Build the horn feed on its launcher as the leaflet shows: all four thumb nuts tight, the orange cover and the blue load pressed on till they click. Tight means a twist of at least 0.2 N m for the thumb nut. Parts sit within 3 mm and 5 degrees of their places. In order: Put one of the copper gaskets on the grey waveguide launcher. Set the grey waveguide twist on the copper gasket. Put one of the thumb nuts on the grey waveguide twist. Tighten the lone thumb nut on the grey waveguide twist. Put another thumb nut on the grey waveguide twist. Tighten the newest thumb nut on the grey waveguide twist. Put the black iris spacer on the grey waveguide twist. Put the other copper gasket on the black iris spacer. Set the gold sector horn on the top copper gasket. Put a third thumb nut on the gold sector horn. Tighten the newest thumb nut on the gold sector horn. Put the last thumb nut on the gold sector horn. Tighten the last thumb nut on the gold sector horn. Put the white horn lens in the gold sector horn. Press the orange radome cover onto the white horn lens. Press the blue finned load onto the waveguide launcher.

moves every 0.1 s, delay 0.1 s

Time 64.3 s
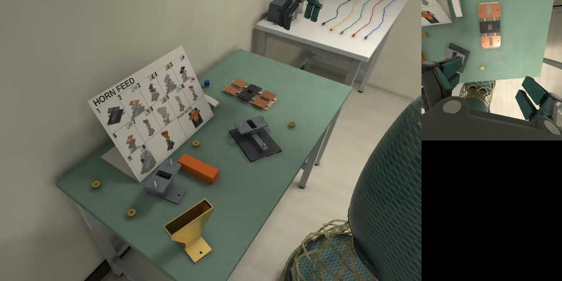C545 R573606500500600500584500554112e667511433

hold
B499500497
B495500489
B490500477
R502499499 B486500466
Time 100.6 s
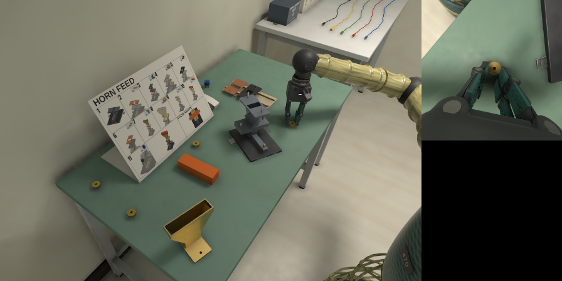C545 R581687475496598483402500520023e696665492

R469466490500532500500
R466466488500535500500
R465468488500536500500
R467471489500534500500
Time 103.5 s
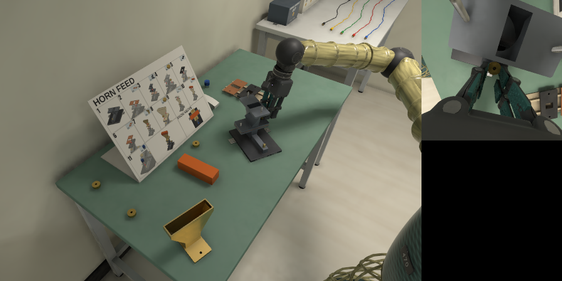C545 R554673463484598493459500591023e675643500

R499504499
hold
R499500500500500500500
hold
hold
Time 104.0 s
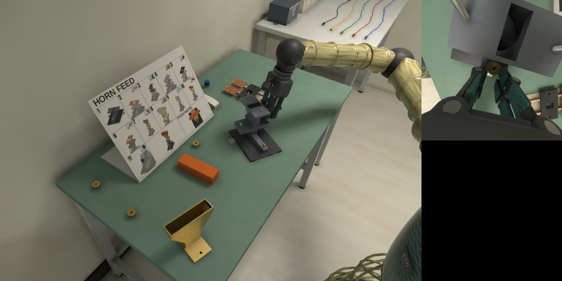C545 R554673463484598492459500591023e675643500

hold
hold
hold
R500500499
hold
hold
hold
R500499499
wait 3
R500499499500500500515
R500499499500500500504
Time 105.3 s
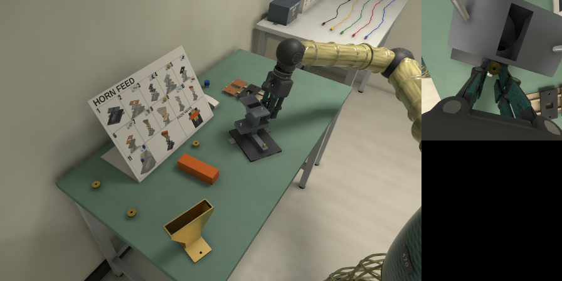C545 R554673462484598493459500591024e675643500

R501500500
R507503500
R512506501
R508504505
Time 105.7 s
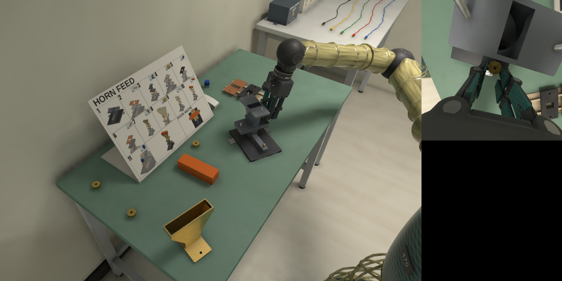C545 R556674463484598493459500591028e678646500

R500502507
R486500501
R477500492
R481500489
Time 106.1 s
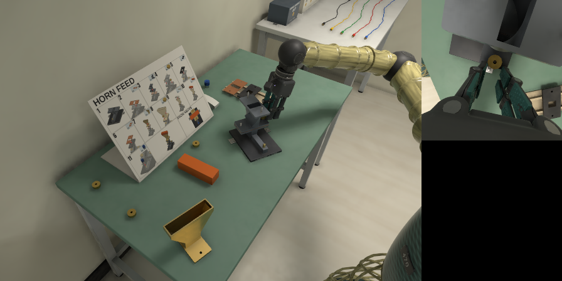C545 R554674463484598492458501591029e674642501

R495500491
R513499499
R523498506
R518499509
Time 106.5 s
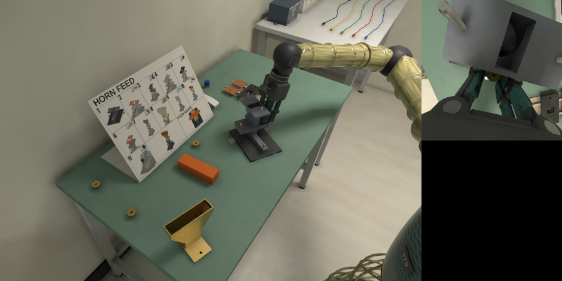C545 R554675462484598493459500591028e677645500

R504499508
R486499501
R477500492
R481500490
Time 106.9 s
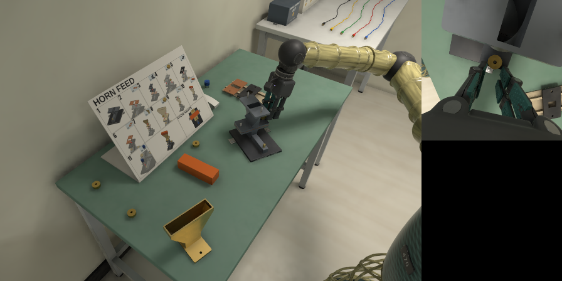C545 R554675463485598492458501591029e674642501

R495500491
R513499498
R523499506
R517499509
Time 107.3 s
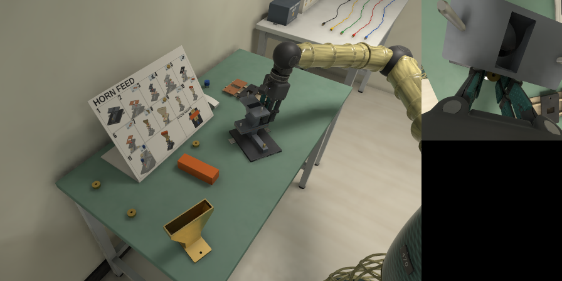C545 R554675462484598493459500591029e677645500

R504499508
R486499501
R477499492
R482499490
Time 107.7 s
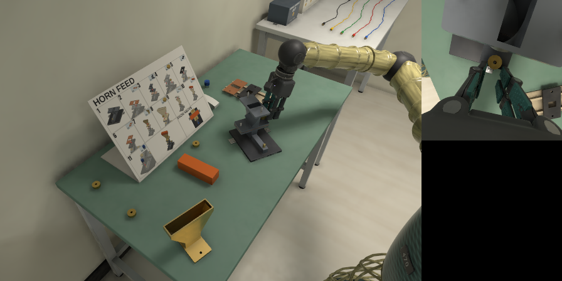C545 R554675463484598492458501591029e674642501

R495500492
R513500498
R523499506
R518499509
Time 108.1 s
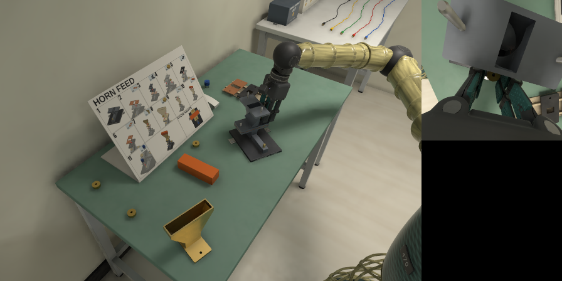C545 R554675462484598493459500591028e677645500

R504499508
R486500501
R477500492
R482500490
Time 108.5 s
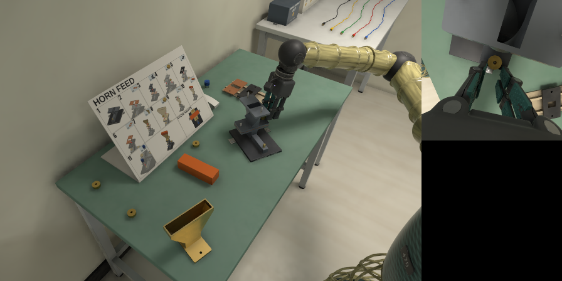C545 R554675463484598492458501591029e674642501

R495500491
R513500498
R523499506
R518499509
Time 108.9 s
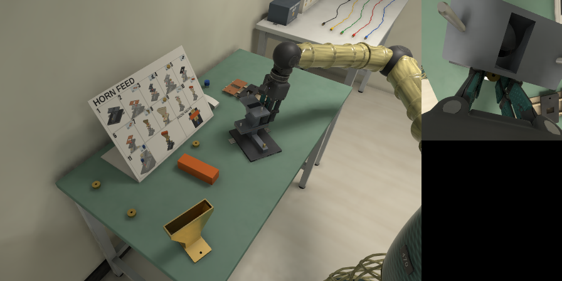C545 R554675462484598493459500591028e677645500

R505499508
R487499501
R476499493
R479500495
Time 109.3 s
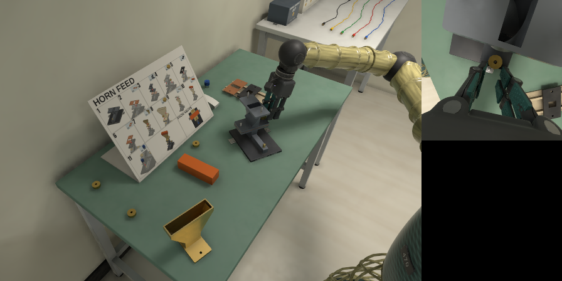C545 R554675463484598492458501591029e674642501

R490500500
hold
hold
R501500498
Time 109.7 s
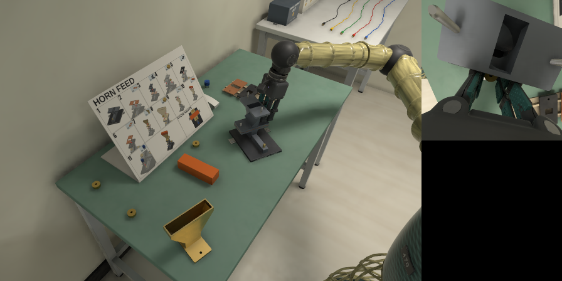C545 R551675462485598492459501591028e672641501

R505500494
R515500499
R523499506
R517499509
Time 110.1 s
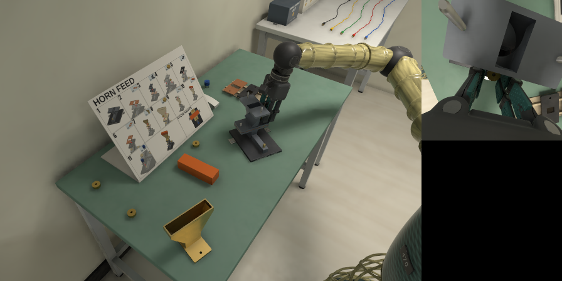C545 R554675462484598493459500591028e678646500

R502499508
R485499500
R477500491
R482500490
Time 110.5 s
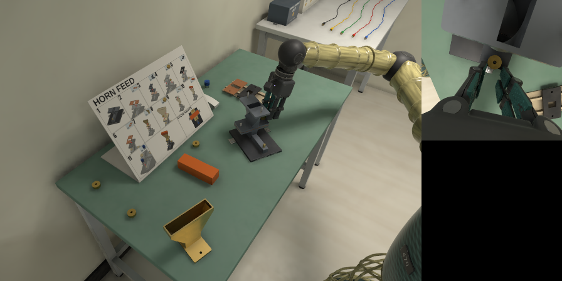C545 R554674463484598492458501591029e674642501

R497500492
R515500499
R523499506
R516499509
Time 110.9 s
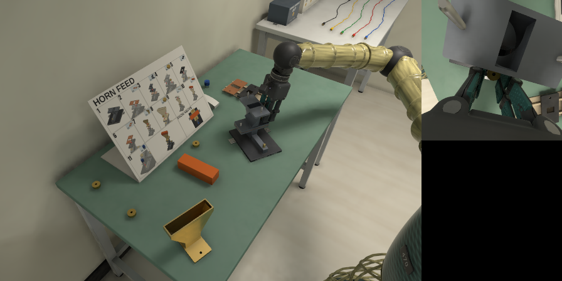C545 R555675462484598493459500591028e678646500

R502499507
R485499500
R477500492
R483500490
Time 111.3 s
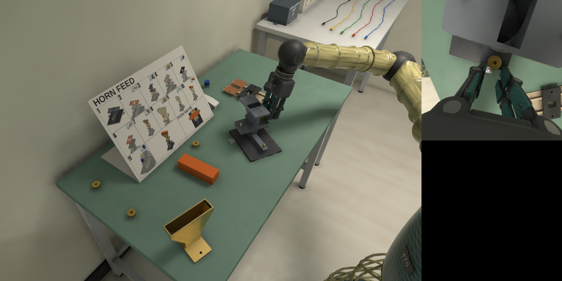C545 R554674463484598492458501591029e674642501

R497500492
R514500499
R523499506
R517499509
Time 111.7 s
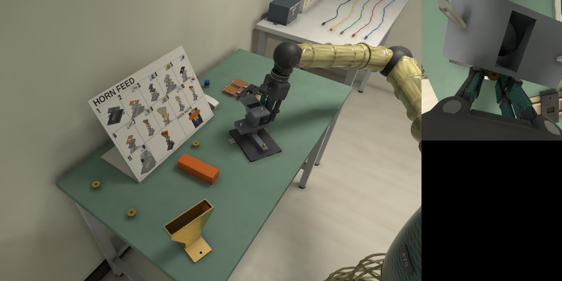C545 R555675462484598493459500591028e677646500

R502499508
R484499500
R477500491
R483500490
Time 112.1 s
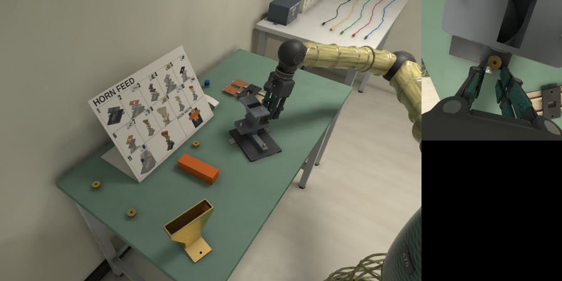C545 R554674463484598492458501591029e674642501

R497500492
R514499499
R523499506
R517499509
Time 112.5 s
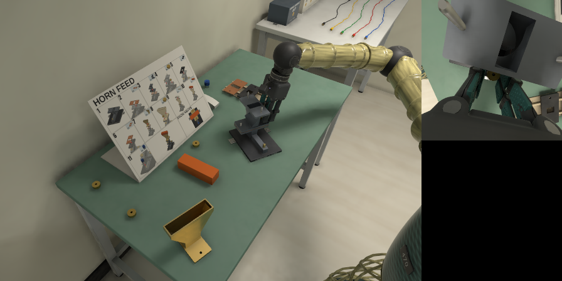C545 R554675462484598493459500591028e677646500

R503499508
R485499500
R476500493
R480500495
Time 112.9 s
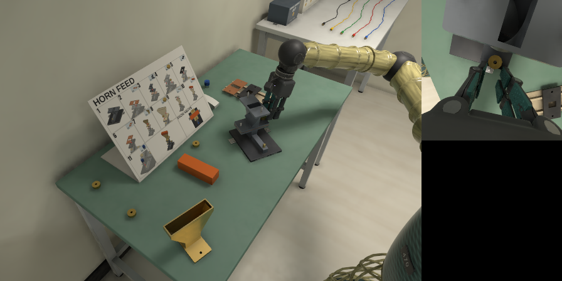C545 R554674463484598492458501591029e674642501

R491500500
hold
hold
R501500498
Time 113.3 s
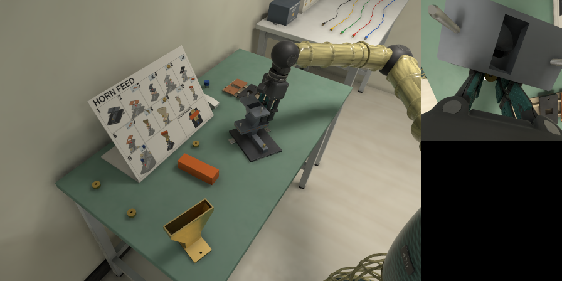C545 R551675462485598492459501591028e672641501

R505500494
R515500499
R522499507
R517499509
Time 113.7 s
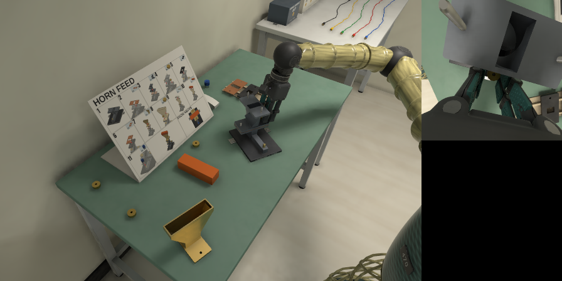C545 R554675462484598493459500591028e677646500

R502499508
R485499500
R477499491
R483499490
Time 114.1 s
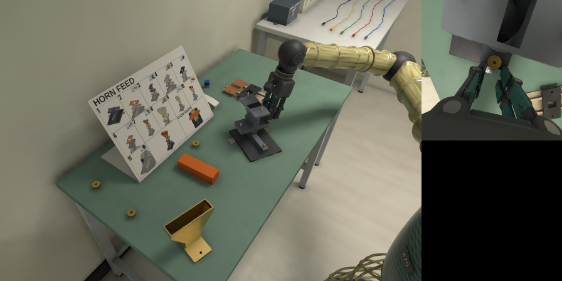C545 R554675463484598492458501591029e674642501

R497500492
R514500499
R523499507
R517499509
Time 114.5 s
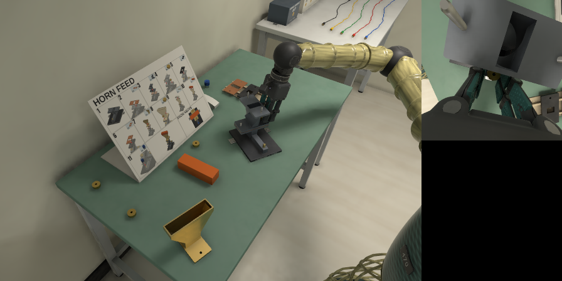C545 R554675462484598493459500591028e677646500

R503499508
R485499501
R477500491
R480499489
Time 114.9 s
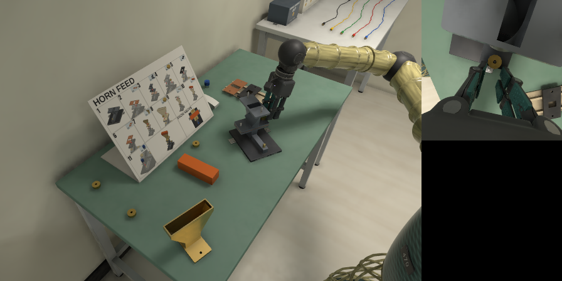C545 R555675464485599492458501591029e675643501

R493500491
R513500499
R524499507
R518499509
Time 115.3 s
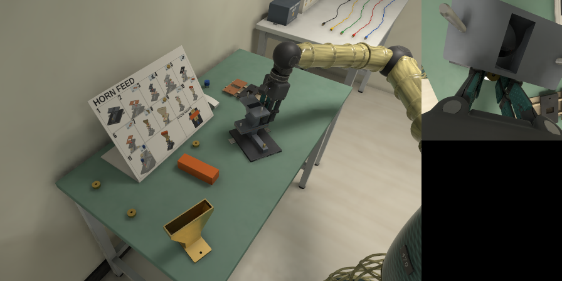C545 R554675462483598493459500591028e677646500

R504499508
R486500500
R477500492
R482500490
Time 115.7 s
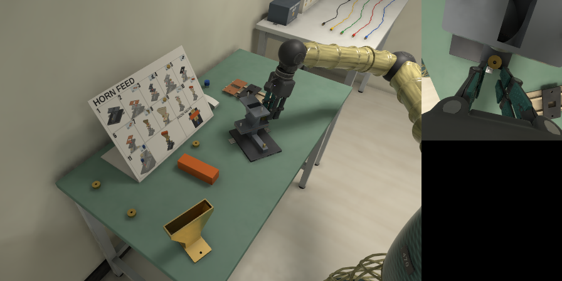C545 R554674463484598492458501591028e674643501

R496500491
R514500499
R523499507
R517499509
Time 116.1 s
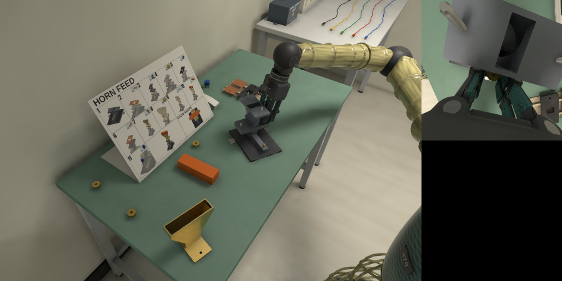C545 R554675462484598493459500591028e677646500

R503499508
R486500500
R477500493501497500500
R485499497501482501500
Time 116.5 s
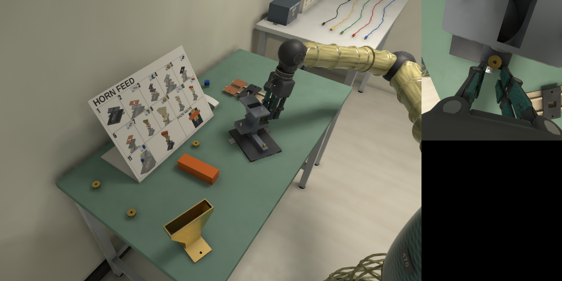C545 R555674463484598492458501591029e675643500

R498498504500469500500
R504498505500477500500
R503499502501491501485
R501499500
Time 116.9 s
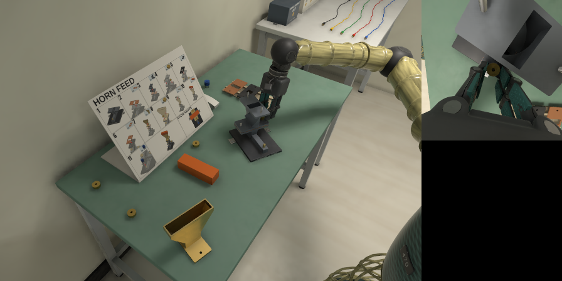C545 R553674464487598487432501573027e674643501

hold
hold
hold
hold
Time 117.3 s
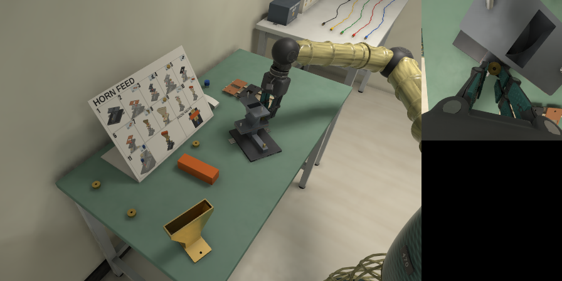C545 R553674464487598488431500573024e674643501

R500499499500508500500
R501499498500514500500
R501499499500511500500
hold
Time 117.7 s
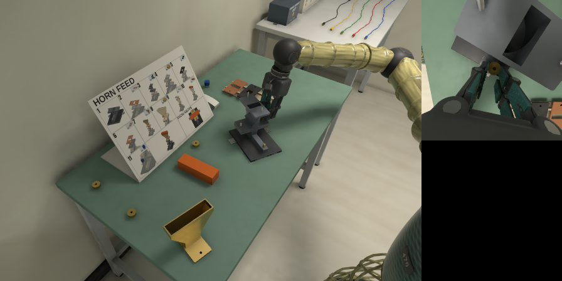C545 R554674463486598490441500581023e675643500

hold
R500499499500508500500
R501499498500514500500
R501499498500512500500
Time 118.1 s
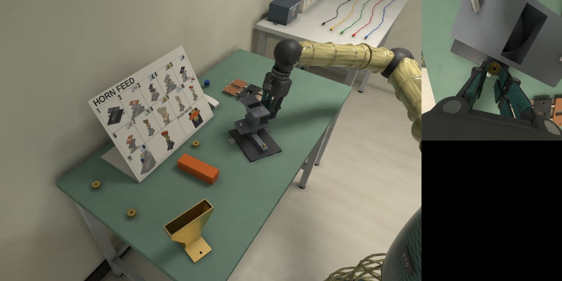C545 R554674463485598491449500586023e675644500

R500500500500498500500
hold
hold
hold
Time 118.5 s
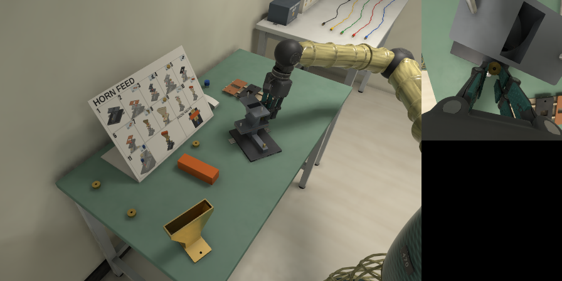C545 R554674463485598491448500585023e675644500

hold
R500499499500499500515
R500499499500499500511
hold
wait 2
